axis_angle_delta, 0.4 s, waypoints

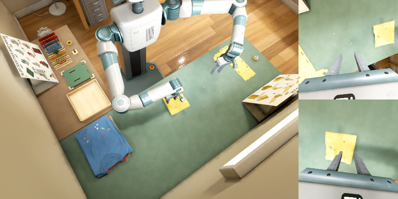R 532 3 100, 0 2 -100, -2 -100 -2, 49. L 518 376 173, -2 -17 -98, -10 -98 17, 50. Base. Camera 897 -388 1452, -31 18 -94, 48 88 1

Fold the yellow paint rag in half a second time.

right position: -0.2 -1.5 -6.4; rotation: 1.00 0.01 -0.01 2.8; gripper: 4.2
left position: 0.0 0.0 0.0
base: 0.0 0.0 0.0
